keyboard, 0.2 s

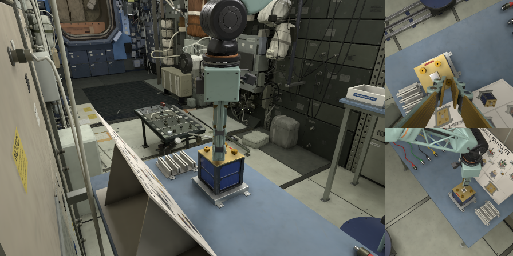R 69 350 612, 1 100 2, -6 2 -100, 16. Camera 1327, -1 42 91, 100 1 0

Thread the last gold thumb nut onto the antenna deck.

> r1 s1 i4 e4 l1 x4
